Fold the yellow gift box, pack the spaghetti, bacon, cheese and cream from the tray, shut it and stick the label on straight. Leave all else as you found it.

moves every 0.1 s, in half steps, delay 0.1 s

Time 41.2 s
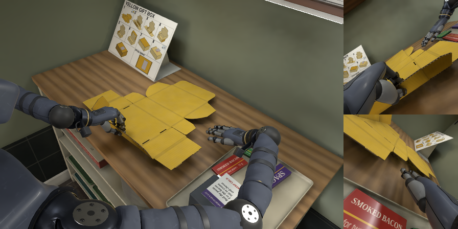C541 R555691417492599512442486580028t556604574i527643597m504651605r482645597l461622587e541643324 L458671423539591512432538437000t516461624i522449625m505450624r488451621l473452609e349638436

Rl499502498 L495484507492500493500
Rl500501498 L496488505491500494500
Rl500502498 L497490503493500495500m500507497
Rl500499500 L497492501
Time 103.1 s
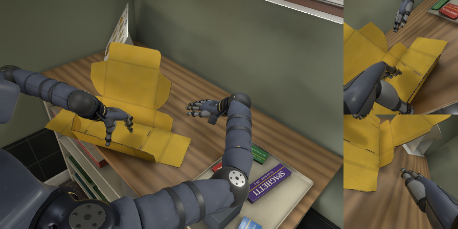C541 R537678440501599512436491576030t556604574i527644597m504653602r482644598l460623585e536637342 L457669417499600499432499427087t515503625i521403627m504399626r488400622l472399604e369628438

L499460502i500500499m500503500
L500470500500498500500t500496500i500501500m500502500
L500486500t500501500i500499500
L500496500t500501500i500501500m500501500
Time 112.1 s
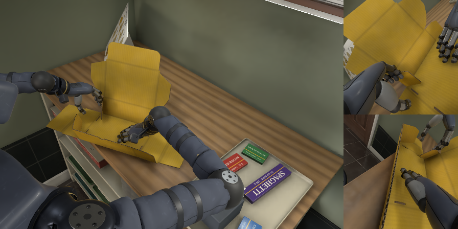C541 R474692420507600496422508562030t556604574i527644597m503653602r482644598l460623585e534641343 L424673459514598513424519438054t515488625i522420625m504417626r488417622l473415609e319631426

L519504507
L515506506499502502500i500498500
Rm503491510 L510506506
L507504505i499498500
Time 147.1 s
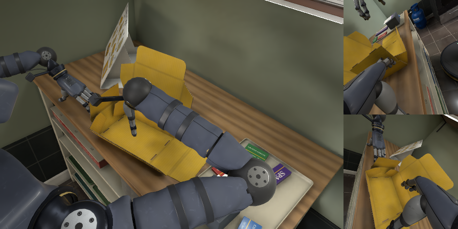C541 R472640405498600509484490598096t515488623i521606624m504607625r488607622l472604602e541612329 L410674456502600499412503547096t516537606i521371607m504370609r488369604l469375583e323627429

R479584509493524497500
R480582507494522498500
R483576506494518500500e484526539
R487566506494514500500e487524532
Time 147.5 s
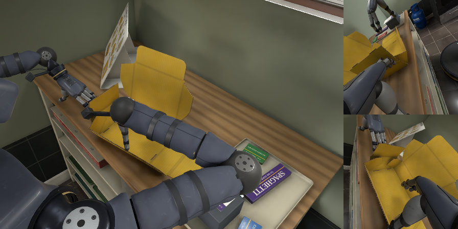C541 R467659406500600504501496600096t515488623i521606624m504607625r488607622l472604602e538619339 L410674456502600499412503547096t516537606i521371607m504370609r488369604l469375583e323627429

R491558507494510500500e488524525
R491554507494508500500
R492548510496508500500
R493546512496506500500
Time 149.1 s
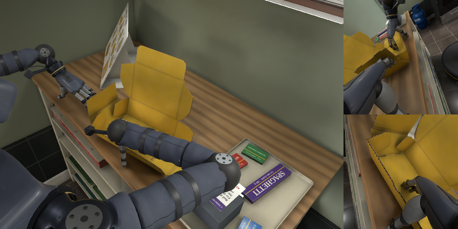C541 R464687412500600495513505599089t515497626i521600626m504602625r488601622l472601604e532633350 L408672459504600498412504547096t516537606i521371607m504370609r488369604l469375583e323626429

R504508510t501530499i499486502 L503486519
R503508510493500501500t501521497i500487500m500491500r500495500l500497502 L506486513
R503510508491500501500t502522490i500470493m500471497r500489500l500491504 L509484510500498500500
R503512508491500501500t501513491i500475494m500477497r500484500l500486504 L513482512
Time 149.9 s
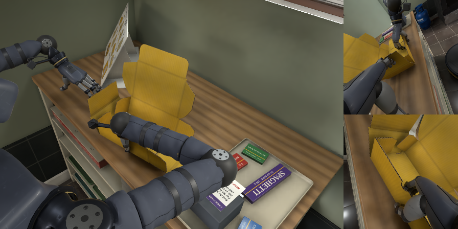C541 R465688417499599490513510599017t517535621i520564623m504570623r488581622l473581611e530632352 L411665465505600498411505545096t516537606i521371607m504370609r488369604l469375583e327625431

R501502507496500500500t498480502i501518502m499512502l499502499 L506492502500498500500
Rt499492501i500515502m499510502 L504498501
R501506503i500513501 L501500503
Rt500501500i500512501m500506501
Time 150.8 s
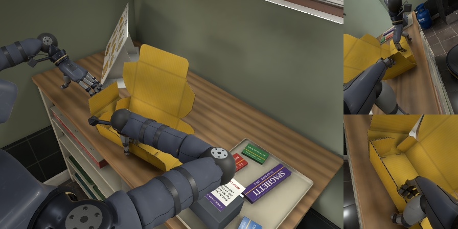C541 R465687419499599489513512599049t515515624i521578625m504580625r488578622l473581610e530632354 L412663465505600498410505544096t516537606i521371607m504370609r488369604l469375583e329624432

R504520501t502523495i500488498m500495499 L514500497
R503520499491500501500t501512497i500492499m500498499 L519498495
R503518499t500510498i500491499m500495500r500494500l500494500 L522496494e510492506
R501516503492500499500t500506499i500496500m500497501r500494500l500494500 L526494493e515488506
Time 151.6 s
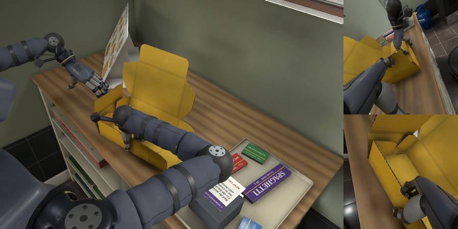C541 R465688420497599484513516598026t517527624i521565624m504571623r488569622l472571610e529632355 L420662462505600498411505545096t516537606i522371607m504370608r488369604l469375583e333622434

Rt499498500i500506502 L526500493i499499499
Rt499498500 L525502493
Rt499500500i500505502m500502502r500498500l500498500 L521506491i500499499
L520508489
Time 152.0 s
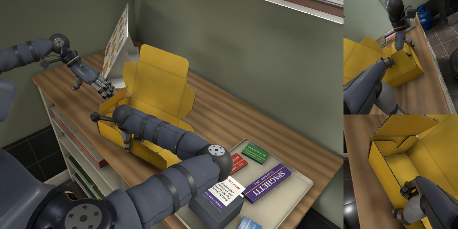C541 R465688421498599484513516598028t516524624i521565624m504570623r488569622l472571610e528632355 L426661460505600498411505545096t516537606i521371607m504370608r488369604l469375583e336622435

L520510489
L520510489
Rt499500501 L517510490
L516512491i501499499
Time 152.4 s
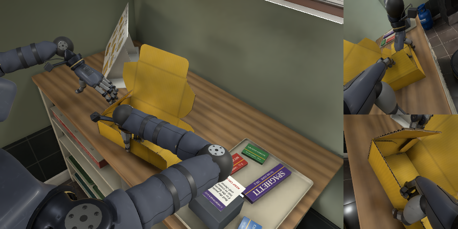C541 R465688421498599484513516598028t516524624i521565624m504570624r488567622l472569610e528632355 L429663457505600498411505544096t516537606i521370607m504370608r488369604l469375583e338623435

Rt499500500 L514512493
L513512494
L512512496
L510512496i500501501m501498499e506496502
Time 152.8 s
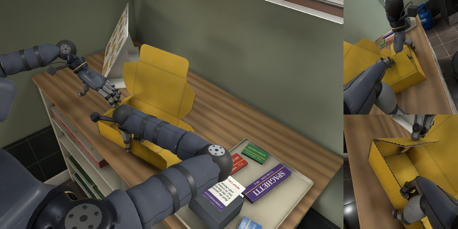C541 R465687421498599484513516598029t515523624i521565624m504570624r488567622l472569610e528632355 L432665455505600498411505544096t516537606i521369606m504371609r488369604l469375583e339624436

L508512497
L507512499
L504516500m500497499
L503514499
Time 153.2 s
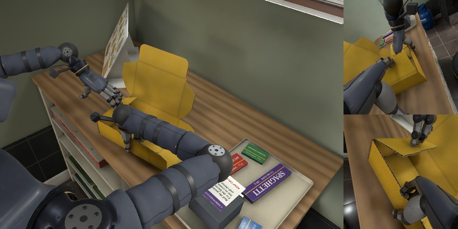C541 R465687421498599484513516598029t515523624i521565624m504570624r488567622l472569610e528632355 L433667454506600498411506544096t516537606i521370607m504371609r488369604l469375583e340624436

L502512501
L501512503m501498499
L501512503
L501512503m501499500
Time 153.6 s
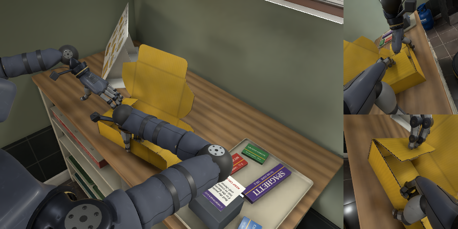C541 R465687421498599484513516598029t515523624i521565624m504570624r488567622l472569610e528632355 L433669454506600498411506544096t516537606i521370607m504369607r488369604l469375583e340625436

L500512504
L499512504m501501502
L499512504
Lm500503503
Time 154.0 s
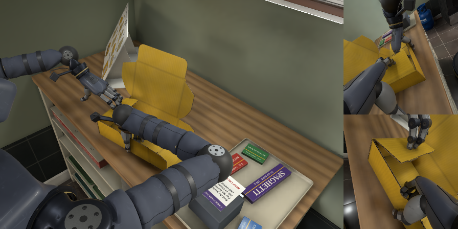C541 R465687421498599484513516598029t515523624i521565624m504570624r488567622l472569610e528632355 L433670454507600498411507544096t516537606i521370607m504366606r488369604l469375583e339626436

Lm500504503
Lm500505504
Lm500506504
hold
R502512494t500499500i500507502m500503502r500502500l500502500 Lm499507504
R502506494t500498500i500508502r500505500l500505500 Lm499507505
R501498496t500489500i500516501m500511501r500515500l501512500 Lm499508505
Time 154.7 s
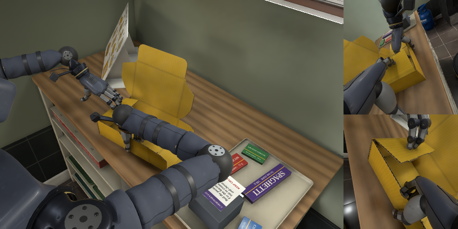C541 R465687420498599484513516598030t515523624i521565624m504571624r488567622l472569610e528632355 L433670454507600498411508544096t516537606i521370607m504367606r488369604l469375583e339626436

R503488499t500497500i500508501m500502501r500506500l500506500
R502474501500500500500t500491500i500515500m500510500r500510500l500510499 Lm499508505
R498462499504500500500t500498500i500504500m500502500r500502500l500504500 Lm499509505
R496454494507500499500t500490500i500510500m500510500r500510500l500511499
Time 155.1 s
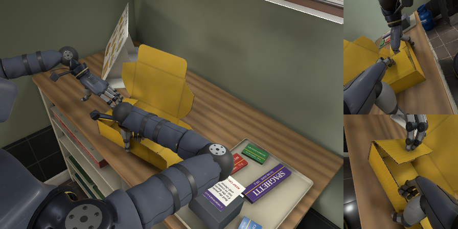C541 R465684420498599483513517598046t515517624i521578626m504577625r488578622l472579610e529630355 L434670454507600497411508545096t516537606i521370607m505367607r488369604l469375583e339626436

R495446491509500499500t500498500i500501500m500501500r500502500l500502500e507468494 L497510503
R496440494509500499500t500490500i500508500m500509500r500509500l501504500 Lm499510506
R497438497509500499500t500489500i500509500m500510500r500510500l501505499
R502438501507502499500t500490500 Lm499510506
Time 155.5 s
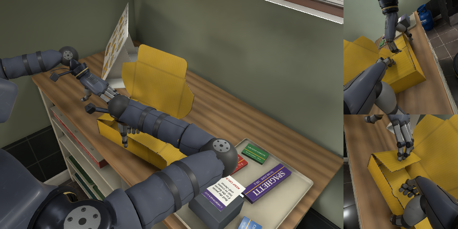C541 R465673418499599490513510599061t515509624i521585626m504585625r488585622l472587609e530624354 L434670454507600497411508545096t516537606i521370607m504368607r488369604l469375583e339627436

R506436507505502498500l499506498 Lm499510505
R509430516504502500500 Lm499510505
R512424524504504500500
R517418533507506499500e492454503
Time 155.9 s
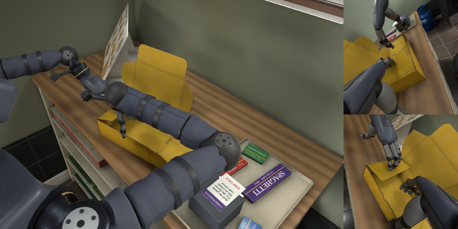C541 R465658420499600495514505599079t515499624i521594626m504594625r488594622l472594607e530617354 L434670454508600497411508545096t516537606i521370607m504370608r488369604l469375583e339626436

R521416539507508499500
R523416544504508500500
R526418549504508500500
R528422554505508498500
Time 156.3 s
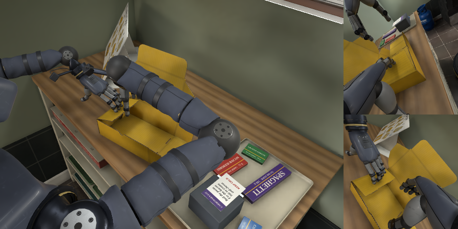C541 R470640428500600499520501598080t515499624i521594626m504594625r488594622l472595607e528608355 L433670454507600498411508545096t516537606i521370607m503371608r488369604l469375583e339626436

R529430557505508498500
R529440557504510500500 Lm500507505
R528448559504510500500
R527460556503510499500e470474520 Lm500507504
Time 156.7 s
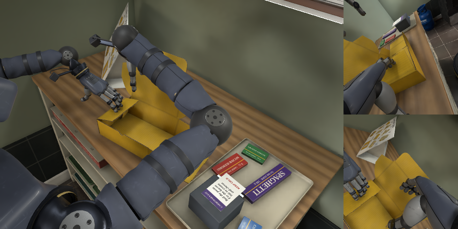C541 R476624440501600502526498596080t515499624i521594626m504594625r488594622l472595607e522601359 L433670454507600498411508545096t516537606i521370607m504371608r488369604l469375583e339626436

R526470554503510499500e471478519
R528482554503510499500e470488520
R531490558501510498500e468494526 Lm500507504
R531496562500510500500e465496529
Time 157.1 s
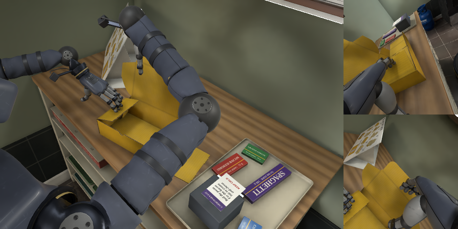C541 R482617451501600503533497594080t515499624i521594626m504594625r488594622l472595607e516597364 L433670454508600498411508545096t516537606i521370607m504370609r488369604l469375583e339627436

R529496561502510501500 Lm500506504
R527498552501510498500 Lm500506503
R521500539501508498500
R514510523 Lm500506503
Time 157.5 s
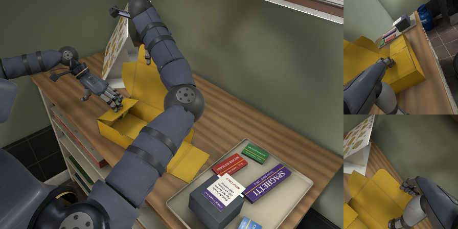C541 R488615464502600503540497592080t515499624i521594626m504594625r488594622l472595607e507596370 L433670454507600498411508545096t516537606i521370607m504370609r488369604l469375583e339626436

R508522512
R504536506
R501548503
R500554500i500495501m500496501
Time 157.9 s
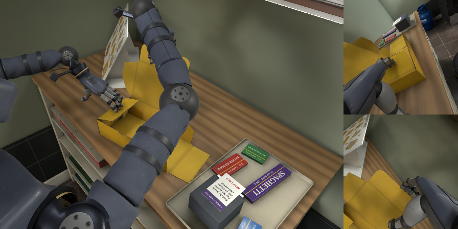C541 R490618467503600505542495591084t515499624i521598625m504598625r488594622l472595607e506598372 L433670454507600498411508545096t516537606i521370607m504370608r488369604l469375583e339626436

R498556499i500491501m501491501
R494552493i501487502m501487502 Lm501505504
R490544487i501484503m501482502r500494501
R483538478i501481503m501479502r500492502 Lm501505503
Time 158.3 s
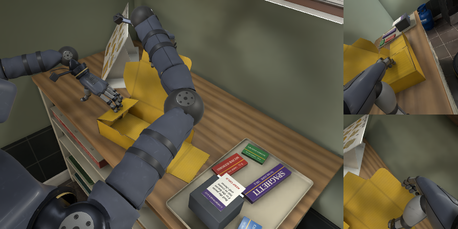C541 R491620468505599509542489590092t515499624i521606623m503607623r487600620l472595607e509600371 L433670454507600498411507544096t516537606i521370607m503370608r488369604l469375583e339626436

R477536471i501478504m501477502r500491502
R476538469i501476504m502475502r500490502e509504493
R476540469i501475503m502475502r500490502 Lm502505503
R479546472i501475503m501475502r500491501
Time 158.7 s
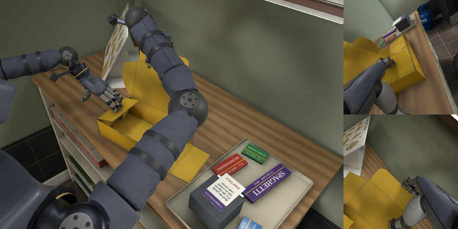C541 R488618463506599512542487590088t515499625i521603624m504602624r488598621l472595607e511598368 L433670454507600498411507544096t516537606i521370607m503370608r488369604l469375583e339627436

R482550475i500476502m501475501r500492501
R485552479i500477501m501477500
R490528483i500489500r500503500
R487506478i500499500m500497499r500506499 Lm501505503
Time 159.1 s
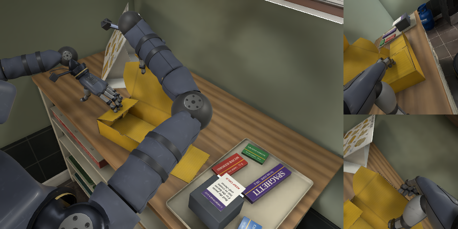C541 R483622458504600507541492591065t515499624i522579626m505579625r488588622l472595607e513599367 L433670454507600498411508544096t516537606i521370607m505370608r488369604l469375583e339627435

R485500472i500505501m499513501
R484496474i500512500m499517501
R485498479i499513499m499515500r500501500 Lm500503501
R484498481i500511499m500508499 Lm500502501
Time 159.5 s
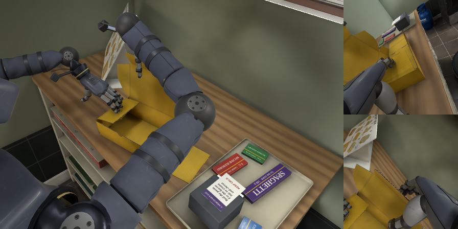C541 R480622453502600504542496591070t515499625i521582627m504586626r488594621l472595607e514599366 L433671455506600498411506544096t516537606i521370607m505371609r488369604l469375583e339627436

R485498479
R484500476i500503500 Lm499501501
R483500474
R482500475e506490491
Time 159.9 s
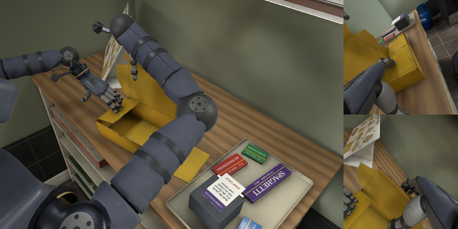C541 R477622448502600503542496591080t515499624i521594626m504594625r488594621l472595607e516599364 L433671455506600498411506545096t516537606i521370607m505371609r488369604l469375583e339626436

R484500476 Lm499501500
R486500477
R489502478 Lm499500500
R491502484
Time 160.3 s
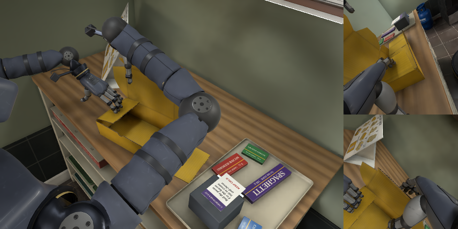C541 R473622443502600503542496591080t515499624i521594626m504594625r488594621l472595607e517597363 L433671455506600498411506545096t516537606i521370607m505371608r488369604l469375583e339626436

R492500488
R494500493
Lm498500501
hold
